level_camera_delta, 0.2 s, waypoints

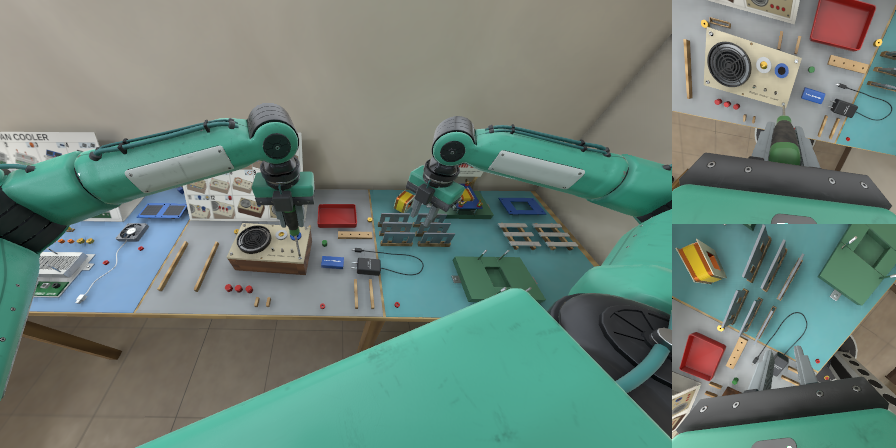R 222 425 396, 0 100 -1, 64 0 -77, 30. L -100 380 341, 0 100 1, 100 0 3, 29. Base. Head -20 49. Camera 613, 0 75 66, 100 0 0

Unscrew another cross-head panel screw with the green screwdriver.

R500500500499501501500 L500500500500557501471 B500500500 E500500
